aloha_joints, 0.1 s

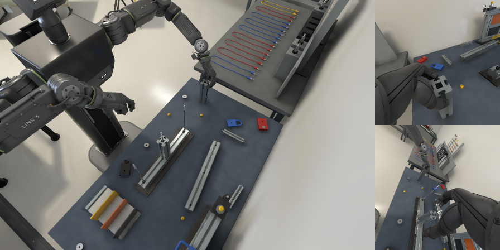R joints 118 54 -90 136 102 -60 28, 352 -64 392, 0 0 -100, 51 86 0, 61, tips 13 2 105, 20 76 105, 5 76 105, -9 34 55, -18 33 50. L joints 103 94 -131 99 128 -27 -15, 438 421 141, 1 -50 -87, -100 -2 0, 37, tips 13 -12 105, 20 -61 106, 5 -62 105, -8 -34 56, -18 -33 50. Torso joints 720. Base. Camera 752 -269 965, -26 44 -86, 83 55 2
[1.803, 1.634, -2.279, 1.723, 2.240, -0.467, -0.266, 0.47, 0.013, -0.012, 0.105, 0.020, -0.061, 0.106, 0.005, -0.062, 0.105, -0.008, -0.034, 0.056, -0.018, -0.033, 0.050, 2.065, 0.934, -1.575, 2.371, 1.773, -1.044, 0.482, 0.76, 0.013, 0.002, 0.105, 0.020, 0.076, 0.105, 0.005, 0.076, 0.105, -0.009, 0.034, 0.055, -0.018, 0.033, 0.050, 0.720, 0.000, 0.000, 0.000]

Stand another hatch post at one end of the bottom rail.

[1.803, 1.634, -2.279, 1.724, 2.240, -0.467, -0.266, 0.26, 0.013, -0.025, 0.103, 0.020, -0.057, 0.104, 0.005, -0.056, 0.104, -0.008, -0.034, 0.054, -0.018, -0.033, 0.049, 2.065, 0.934, -1.575, 2.371, 1.773, -1.044, 0.483, 0.76, 0.013, 0.001, 0.105, 0.020, 0.076, 0.105, 0.005, 0.076, 0.105, -0.009, 0.034, 0.055, -0.018, 0.033, 0.050, 0.720, 0.000, 0.000, 0.000]
